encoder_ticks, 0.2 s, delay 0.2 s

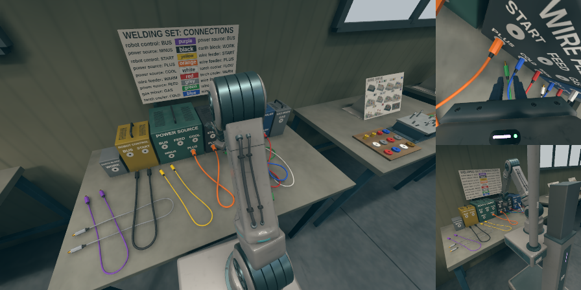R joints -6 26 -14 113 -18 20 -32, 594 -95 97, 35 -24 -91, 61 -68 41, 21. Torso joints 512. Base. Camera 3 126 680, 71 -21 -67, -29 -96 0
1980,2349,1893,3333,1843,2280,1679,21,512,0,0,2048

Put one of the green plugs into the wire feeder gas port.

1925,2409,1842,3336,1788,2204,1715,21,512,0,0,2048
